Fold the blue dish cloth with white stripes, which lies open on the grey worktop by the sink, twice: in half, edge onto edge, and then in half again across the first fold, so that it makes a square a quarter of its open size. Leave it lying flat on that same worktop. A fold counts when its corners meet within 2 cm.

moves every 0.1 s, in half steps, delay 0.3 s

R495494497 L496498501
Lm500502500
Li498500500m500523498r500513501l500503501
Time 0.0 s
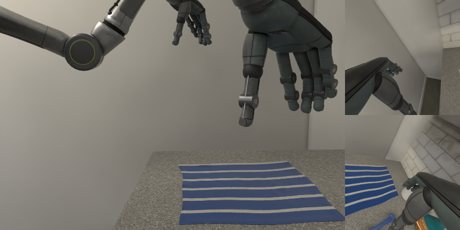C512 R538523359500600500578500563114t518487647i525624648m505625649r485625645l467623622e487427273 L517491492500600500422500437114t518513647i525376648m505376649r485375645l467377622e435497470

R493496496 Li495500500m500552482r500549492l502526508
Li494500499m502563454r502569465l507563495
L496498499m503544450r503557438l509571461
Li498499500m502518466r503525446l506544446
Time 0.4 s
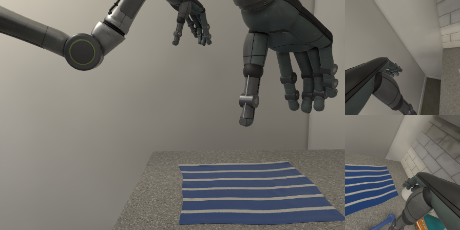C512 R538523359500600500578500563114t518487647i525624648m505625649r485625645l467623622e487428273 L517491492500600500422500437105t518513647i523376648m504404645r485396645l467386626e435497471

R495494497 Ll501511459
Lm500501493l500499485
Lm500500494r500500498
Rm500498500 Ll501500498
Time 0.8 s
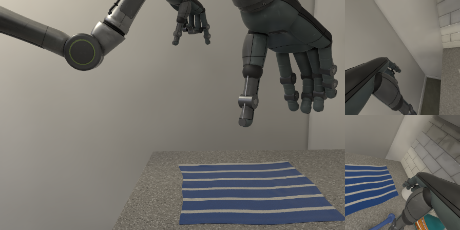C512 R538523359500600500578500563114t518487647i525624648m505625649r485625645l467623622e487427273 L517491491500600500422500437083t518513647i519375648m507448594r488452581l475455578e435497470

Ri497500500m500477498r500488501l500497501 Ll501500498
Ri495500500m500448482r500451492l502474508
Ri494500499m502437454r502431465l507437495 Ll500499498
Rm503456450r503443437l509429461
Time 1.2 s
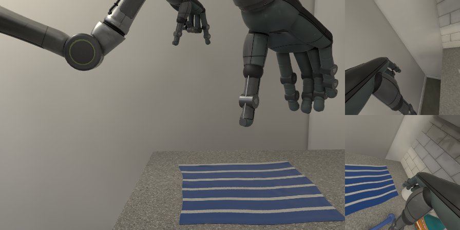C512 R538523359500600500578500563114t518487647i524624648m505617649r485622645l467622623e487428273 L517491491500600500422500437083t518513647i518376648m507448588r488452579l475455573e435497470

Ri498502499m502482466r503475446l506456446
Rl501489459
Rm500499493l500501485
Ri499500500m500500494r500500498l500502493 Li499503501
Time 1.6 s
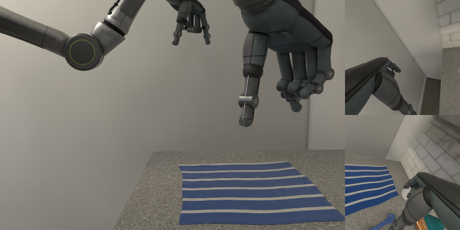C512 R538523359500600500578500563081t518487647i518620649m507553597r488548586l475544589e486428273 L517491491500600500422500437083t518513647i518376648m507448588r488452579l475454571e435497470

R505498495501504496500t500503501i500496500 L500508500498506501500t500496501i499509502
R522506490503508489500t500507501i500493500 L503526497494512502500t500493501i500512501
R542516487508514481500t500510501i500491500 L509548494491522504500t500490501i500512500
R559526487508520477500t500511500i500491500 L512564491487528505500t500490500i500510499
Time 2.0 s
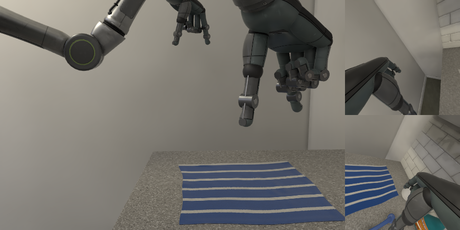C512 R538523359500600500578500563080t518488647i518619649m507552589r488548579l474547571e486429273 L517491491500600500422500438080t518512647i518380649m507448588r488452579l474454571e435497470

R565532489510524475500t500510500i500490500 L514572490485530504500t500490500i500510500
R562538500510526477500t500510500i500490500 L512572491482530503500t500490500i500510500
R556544508509526479500t500510500i500489500 L510570491482530503500t500490500i500510500
R548548518510528483500t500511500i500489500 L506568490482528501500t500489500i500510500
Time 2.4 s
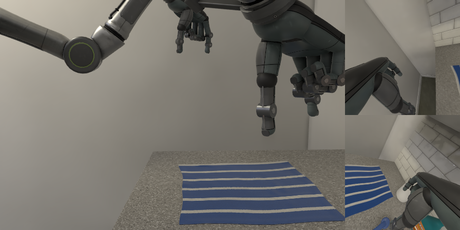C512 R547527357511599504583489555060t518501648i518606649m507552588r488548579l474547571e483450267 L519500490496600494414494449059t518499648i518395649m507448588r488452579l474454571e433500473

R541554531509528485500t500510500i500489500 L503566489482526501500t500489500i500510500
R535558540510530489500t500510500i500495500 L503564487479526499500t500490500i500505500
R528562551508530492500t500510500i500495500 L500564485479524499500t500490500i500504500
R519562565509530496500t500500499 L498566486477524498500t500496499i501507499r500500499l500500499
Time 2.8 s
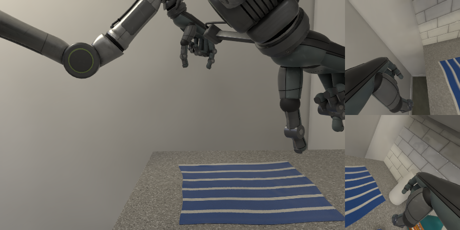C512 R557534359521598507589478541040t518514648i518592649m507552588r488548579l474547571e480481269 L521512488493599486407488464039t518485648i518409649m507448588r488452579l474454571e431503476

R510564578508530500500t500509499i501486498m500500498r500500498l501500498 L496566485474524496500t500501500i500499500r500500501
R498562594507528504500t500501500i500498500m500500501r501500500l501500500 L492570484469524494500t499500500i499500500r500500501
R487560607508526508500t500504500m500500501r500500501 L489572482467524492500t500495500i500503500r500499500
R475556618507524511500 L487576483463522491500t500499500i500500501r500500499l501500500
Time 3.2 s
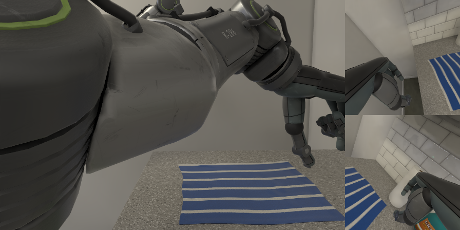C512 R562545368525597508593474525029t518522648i518585649m507552587r488548578l474547570e477512285 L521522485490596475403485479029t518478648i519414649m507448588r488452578l474454571e428507480

R467550627507522513500t500501500 L483576484460520490500t500497500i500502500
R459544629506520515500 L482572486457516486500t500501500i500499500
R452534631505516517500 L478568487455512485500t500499500
R445526630503514518500 L478562493455508485500
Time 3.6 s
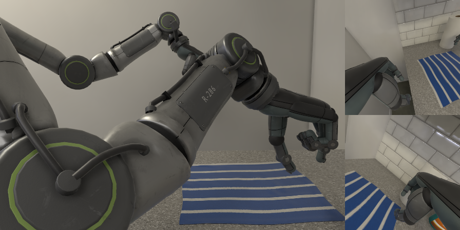C512 R559554386521597509597479510026t518525648i518586649m507552588r488548579l475547571e474535311 L520534481489590459401486495027t518476648i518413649m507448588r488452578l475454570e423512484

R439518628503512518500 L477556498457504485500r500500501
R436510624503510518500 L480548501461500485500
R433504621503508518500 L483536505468498488500
R437500607502504516500 L486524504477496492500
